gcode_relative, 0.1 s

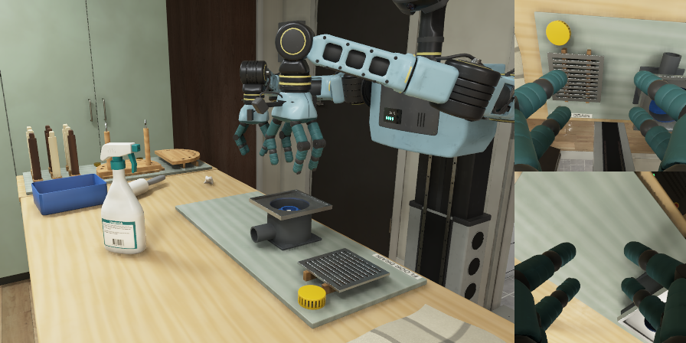R 422 -286 197, 1 2 -100, -71 71 1, 39, tips 18 -28 131, 19 28 131, -19 28 131, -19 -27 131. L 565 115 265, -1 -1 -100, 6 -100 1, 55, tips 19 36 131, 19 -35 131, -19 -35 131, -19 35 131. Base. Camera 1025 765 458, -49 -83 -26, -86 50 0

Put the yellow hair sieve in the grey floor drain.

T1 G91 G1 X0.7 Y0.7 Z-0.1 A0.0 B0.0 C0.0 S38.9
T2 G91 G1 X-0.3 Y24.7 Z-46.2 A0.6 B-0.1 C1.5 S54.9
